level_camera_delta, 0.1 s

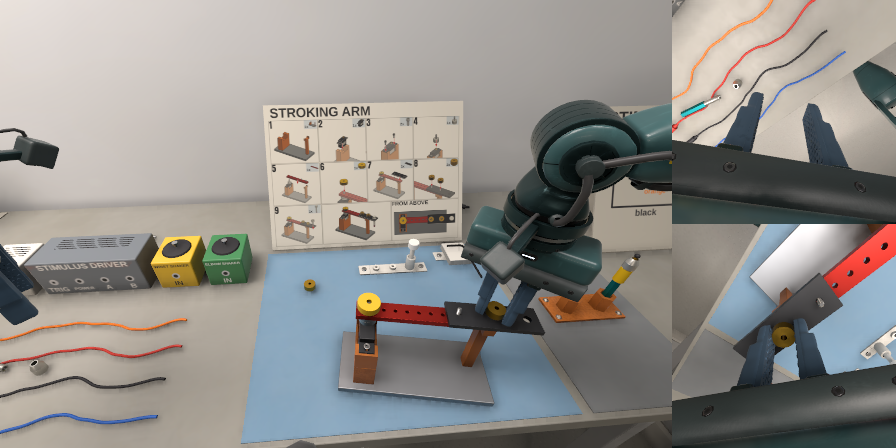R 197 310 238, 0 100 0, -83 0 56, 21. L -338 259 214, 1 100 1, 67 0 -74, 40. Base. Head -6 37. Camera 1302, 0 60 80, 100 0 0

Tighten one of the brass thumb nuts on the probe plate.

R500500500500556500479 L500500500 B500500500 E500500
